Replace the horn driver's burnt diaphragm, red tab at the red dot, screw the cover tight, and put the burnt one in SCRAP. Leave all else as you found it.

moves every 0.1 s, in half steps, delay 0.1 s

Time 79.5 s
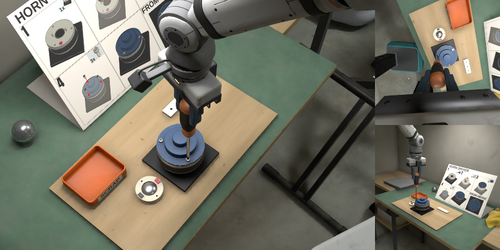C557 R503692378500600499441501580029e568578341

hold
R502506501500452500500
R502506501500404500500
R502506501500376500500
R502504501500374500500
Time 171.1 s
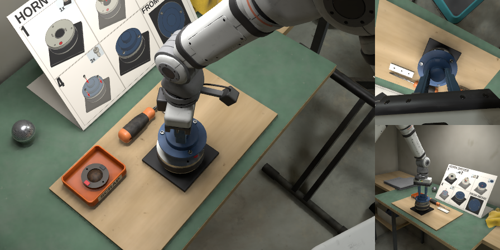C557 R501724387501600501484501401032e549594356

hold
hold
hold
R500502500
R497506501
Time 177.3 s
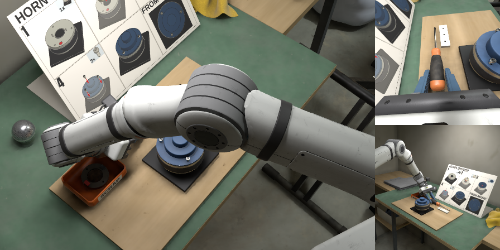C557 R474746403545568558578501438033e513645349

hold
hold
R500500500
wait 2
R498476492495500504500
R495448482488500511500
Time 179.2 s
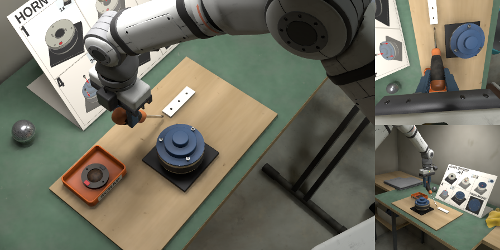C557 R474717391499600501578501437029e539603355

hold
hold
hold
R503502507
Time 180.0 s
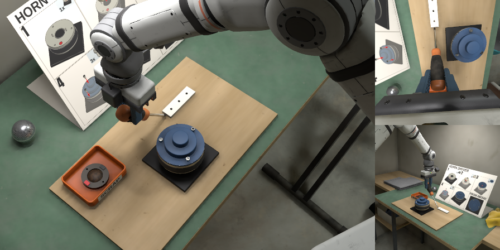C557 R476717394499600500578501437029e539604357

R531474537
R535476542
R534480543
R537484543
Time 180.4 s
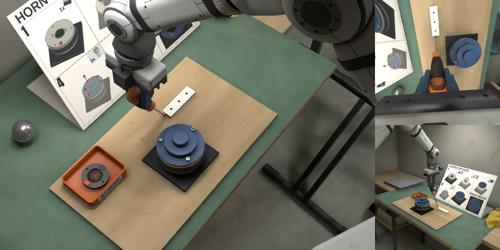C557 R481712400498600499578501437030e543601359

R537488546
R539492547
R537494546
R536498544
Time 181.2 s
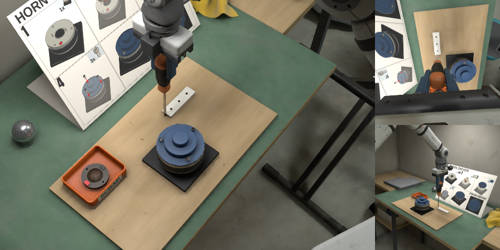C557 R492709415498600499578501437029e551599366

hold
R502478497502498497500
R502450489502494497500
R500420474504488498500
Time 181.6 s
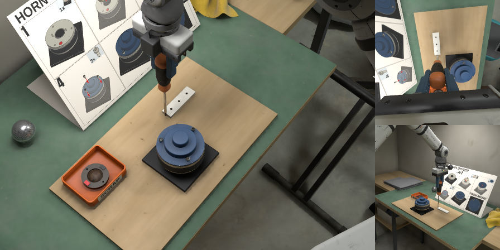C557 R492706415499600500578500438029e551598365

R500406460500482500500
R500404448500478500500
R499414440500474500500
R494442420500470500500
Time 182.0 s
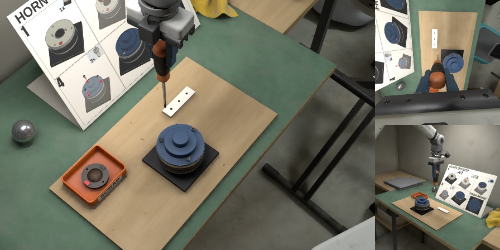C557 R492688406499600501586501448029e556590357

R491470411498468499500
R489498421498472499500
R491510444498478499500
R495512471500488500500
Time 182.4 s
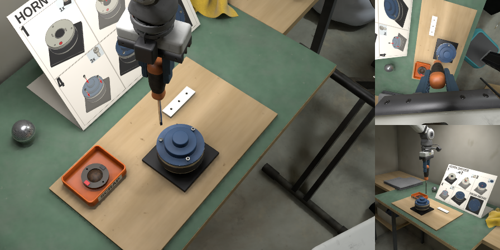C557 R490683391500600501594501467029e560584348

hold
R501498498
hold
hold
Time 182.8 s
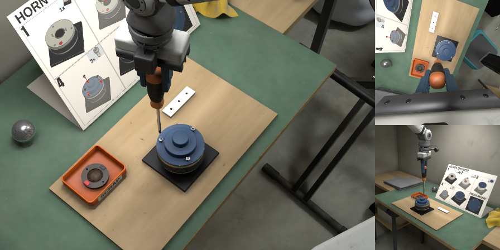C557 R490684388500600501595501470029e560583346

R501512503500490500500
R500524504500478500500
R501528503498472499500
R502524501500474500500
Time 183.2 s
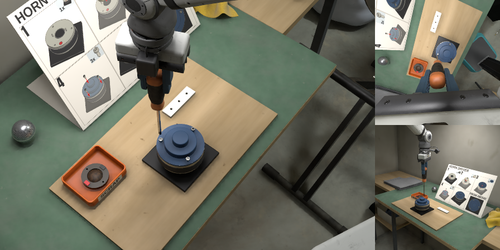C557 R490687389500600501598501479029e559584347

R501516498499484502500
R500512500
R500508500
R500508500
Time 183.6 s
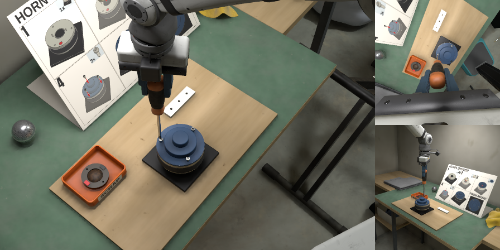C557 R490691389499600500599501489029e558585348

R498506499
R498508499
hold
hold
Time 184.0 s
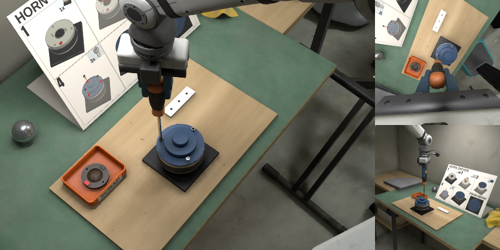C557 R490692389500600500599500489029e557586348

R500504500499548502500
R500506500499596502500
R500506500499624502500
R500506500500628500500
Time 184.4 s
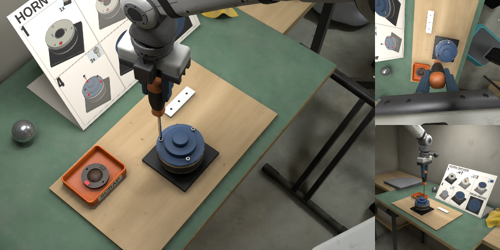C557 R490692389500600500587501450029e557586348

R500506500500628500500
R499506502500628500500
R501506503499628502500
R501506503499628502500
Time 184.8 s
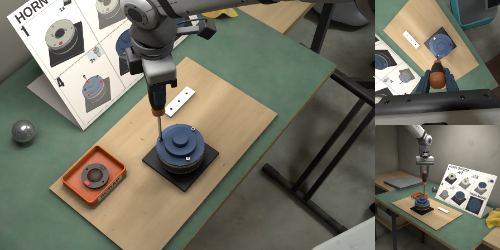C557 R490692388500600501517501402029e557586348

R502506501500628500500
R500506500500628500500
R502506501500628500500
R502506501500628500500
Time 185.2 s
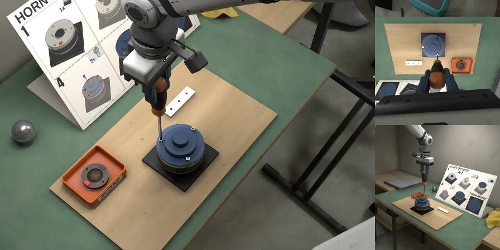C557 R489692388500600500436500424029e557586348

R502506501500628500500
R502504501500628500500
R503504499500628500500
R503504499500628500500
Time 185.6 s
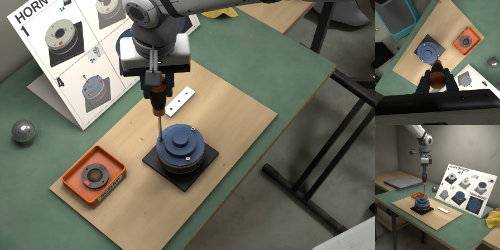C557 R489692389500600500400500500029e557585348

R501506498501628498500
R501506498501628498500
R501506498500628500500
R500506500500628500500
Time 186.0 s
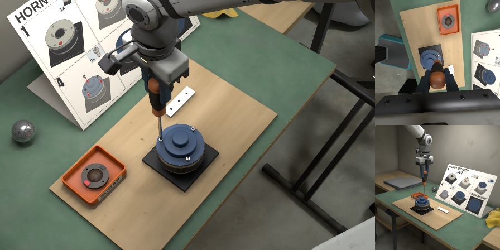C557 R489692389500600500428500570029e557585348

R500506500498628499500
R500504500498620499500
R501496498500580500500
R503490499500528500500
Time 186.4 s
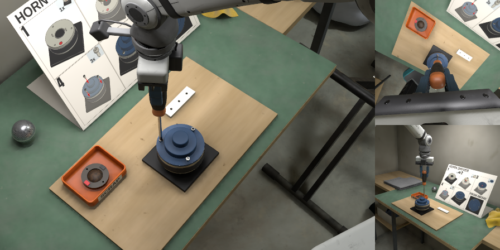C557 R489692390500600499514501599029e557585348

R502488501500460500500
R502492501500408500500
R500498500500380500500
R500500500500374500500
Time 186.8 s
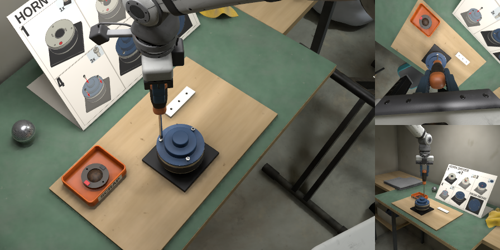C557 R489691390500600499479501598029e558585348

R499500502500374500500
R501498503500374500500
R501498503500374500500
R500498500500374500500
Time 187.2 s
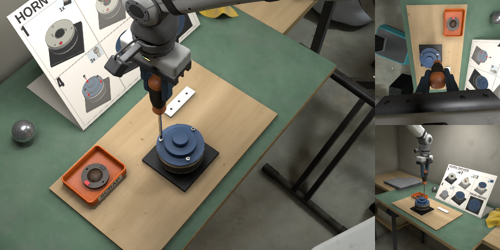C557 R489691389500600500412501547029e558585348

R500498500500376500500
R500500500500376500500
R500500500500374500500
R498500499500374500500
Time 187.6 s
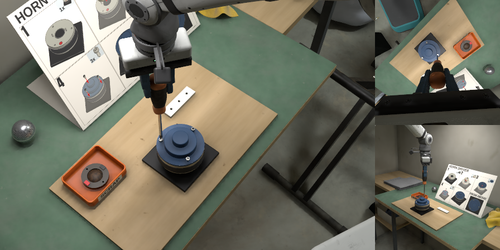C557 R489691389500600500407500464029e558585348

R498498499500374500500
R498500499500374500500
R500500500500374500500
R500500500500374500500
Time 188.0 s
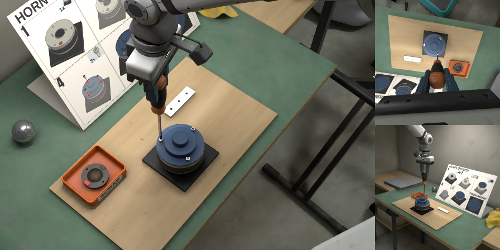C557 R490691388500600500468500405029e558585348

R500498500500374500500
R499498497500374500500
R501500498502374501500
R501500498502374501500
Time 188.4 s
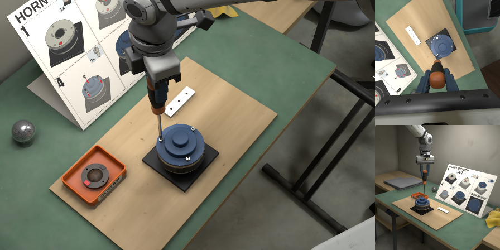C557 R490691389500600500542500409029e558585348

R501502498500374500500
R500502500500382500500
R498504499500424500500
R500506500500468500500
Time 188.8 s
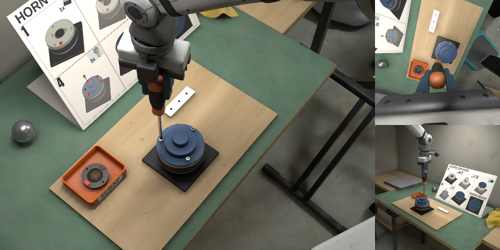C557 R490691389500600500598500480029e557585348

R500508500
R500508500
R500506500
hold
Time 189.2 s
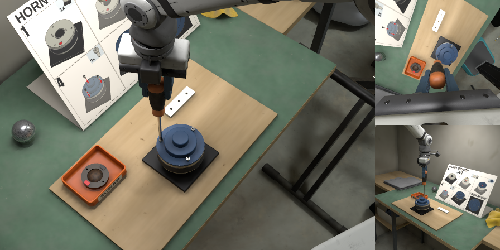C557 R490692389499600500599501486029e557586348

hold
R500506500500548500500
R500506500500596500500
R500506500500624500500
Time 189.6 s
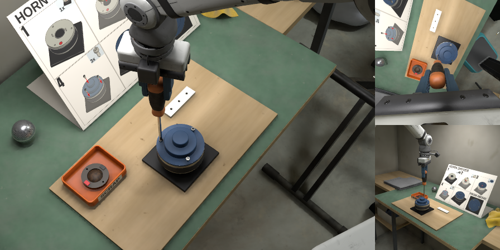C557 R490692389499600500595501467029e557586348

R499506502500628500500
R499506502500628500500
R499506502500628500500
R502506501500628500500
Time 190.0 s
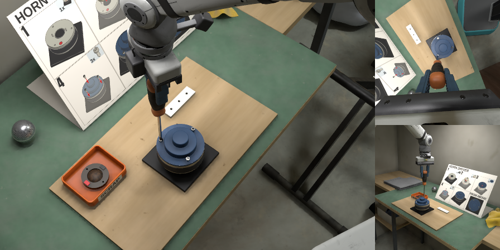C557 R490692388500600500537500407029e557586348

R502506501502628501500
R502506501502628501500
R502506501500628500500
R501504503500628500500
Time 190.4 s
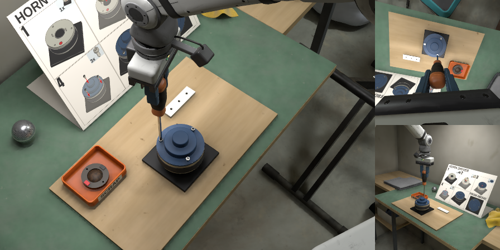C557 R489692388500600501452501412029e557586348

R502504501500628500500
R502504501500628500500
R503504499500628500500
R503504499500628500500
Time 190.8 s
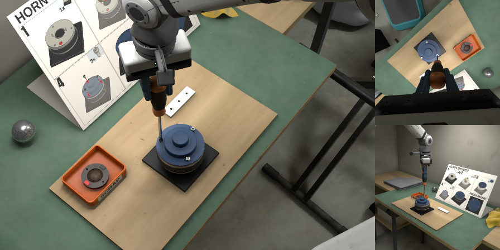C557 R489692389500600500402500480029e557586348

R501506498501628498500
R501506498501628498500
R500506500500626500500
R502506501500626500500
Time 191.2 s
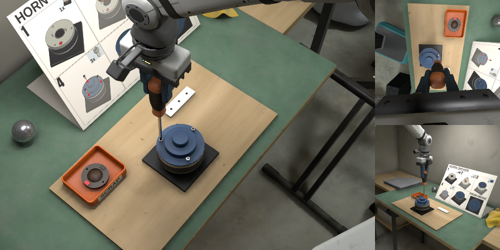C557 R489692389500600500421500562029e557585348

R500506500500628500500
R501506498500628500500
R501504498500620500500
R500496500500582500500
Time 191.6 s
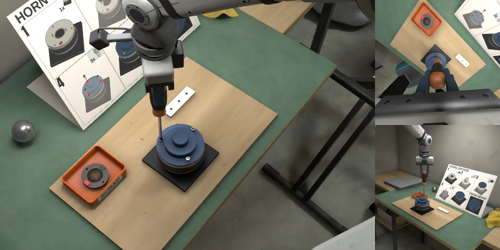C557 R489692390499600500496500600029e557585348

R500490500499530497500
R500488500501460498500
R502494501500406500500
R502498501500378500500
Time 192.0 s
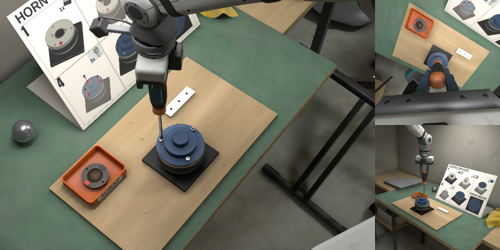C557 R489691390500600500501500600029e558585348

R502500501500374500500
R500500500500374500500
R500500500500376500500
R499500502498376499500
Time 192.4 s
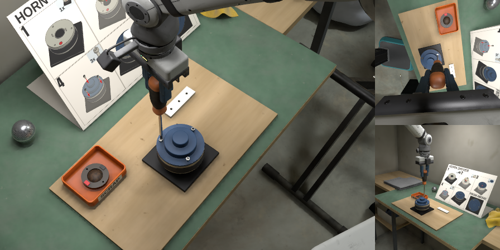C557 R489691389500600500424500565029e558585348

R499498502498374499500
R499498502500374500500
R500498500500374500500
R500500500500374500500
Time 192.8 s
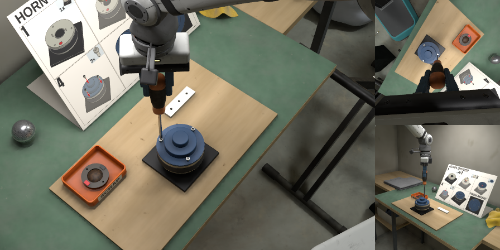C557 R489691389501600500401501484029e558585348

R500500500500374500500
R500500500500374500500
R500498500500374500500
R498498499500374500500
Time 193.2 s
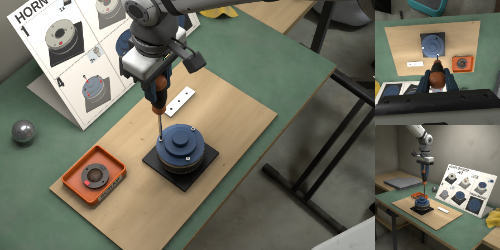C557 R489691388500600501448501414029e558585348

R499498497500376500500
R501500498500376500500
R501500498500374500500
R500500500500374500500
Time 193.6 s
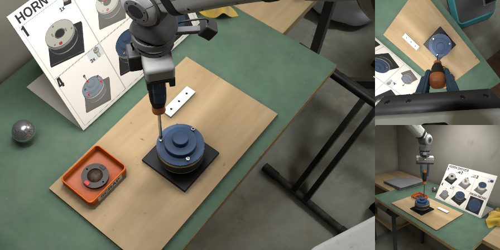C557 R490691388500600500532500405029e558585348

R498500499500374500500
R499500497500374500500
R501502498500382500500
R501502498500422500500
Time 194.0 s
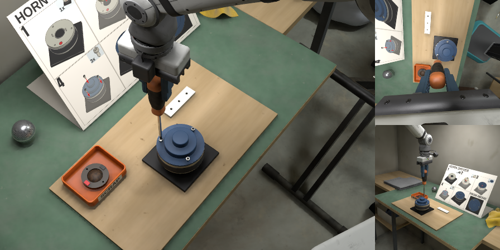C557 R490691389500600500593500463029e557585348

R502504501
R500506500500494500500
R502508501
R503508499500500500500
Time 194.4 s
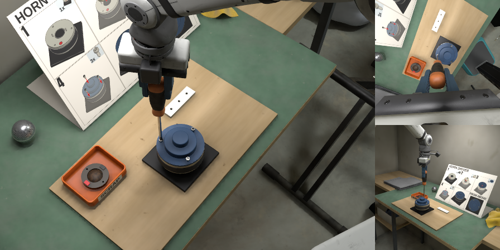C557 R490692389499600500599501486029e557585348

hold
hold
R500504500
hold
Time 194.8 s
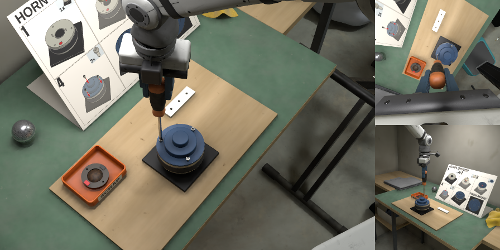C557 R491692389499600500599501486029e557585348

R500504500500526500500
R500504500500572500500
R499504502500610500500
R499506502500626500500
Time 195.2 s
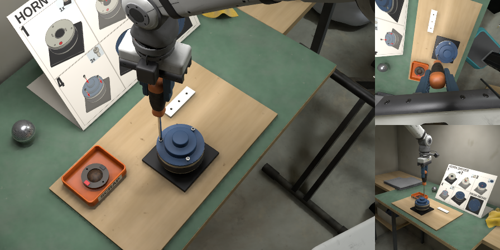C557 R491692389499600500591501458029e557585348

R499506502500628500500
R499506502500628500500
R499504502500628500500
R499504502500628500500
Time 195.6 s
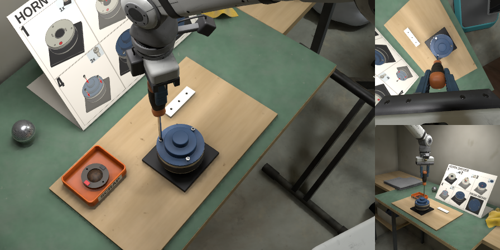C557 R490692388500600500526500403029e557586348

R502504501500626500500
R502504501500626500500
R502504501500628500500
R502504501500628500500
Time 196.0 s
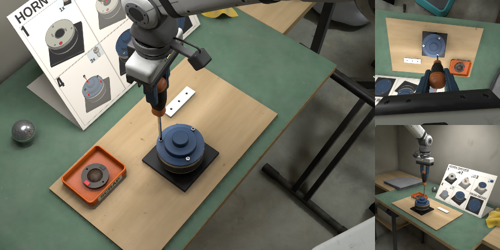C557 R489692388500600500443500418029e557586348

R502504501500628500500
R502504501500628500500
R500506500501628498500
R500506500501628498500
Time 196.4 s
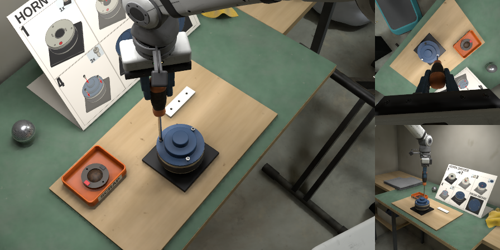C557 R489692389500600500400500490029e557586348

R500506500500628500500
R503506499500628500500
R503506499500628500500
R501506498501628498500
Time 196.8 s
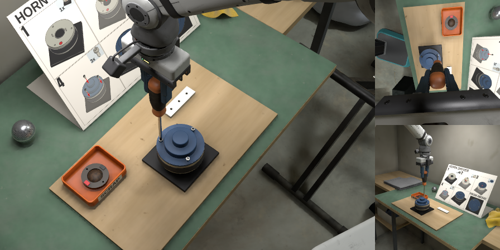C557 R489692390500600499429500570029e557586348

R501506498501628498500
R500506500500626500500
R502500501500602500500
R500494500500558500500
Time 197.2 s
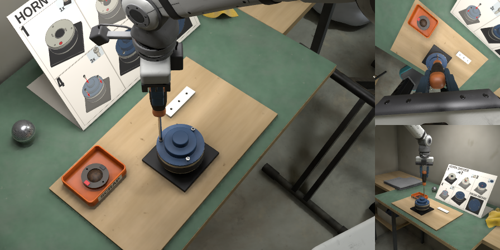C557 R489692390499600499506501600029e557585348

R501490498501494498500
R501490498501430498500
R502494501500388500500
R501498503500376500500
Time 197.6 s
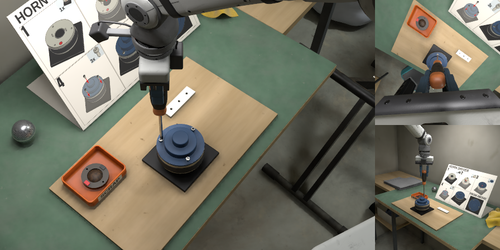C557 R489691390500600500490500600029e558585348

R501498503500374500500
R500498500500374500500
R499500502498374499500
R499500502498376499500
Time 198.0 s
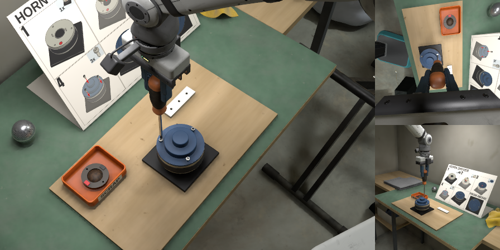C557 R489691389500600500417500556029e558585348

R499500502500376500500
R500498500500374500500
R500498500500374500500
R499500502500374500500
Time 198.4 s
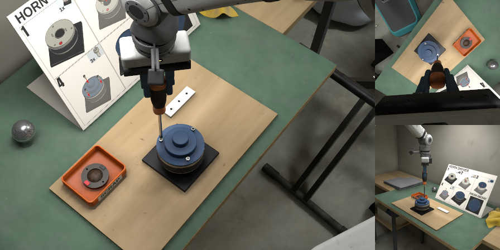C557 R489691389501600500404501474029e558585348

R498500499500374500500
R498500499500374500500
R499498497500374500500
R500500500500374500500
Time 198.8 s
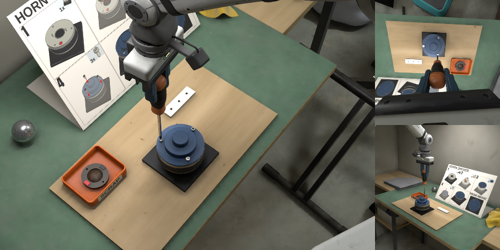C557 R489691388500600500458501409029e557585348

R501500498500374500500
R499498497500374500500
R499498497500374500500
R500500500500374500500
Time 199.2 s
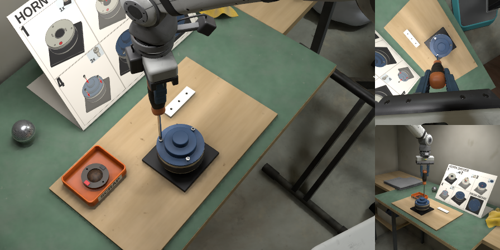C557 R490691388500600500542500409029e557585348

R501502498500376500500
R501502498500376500500
R501502498502400501500
R500504500502446501500
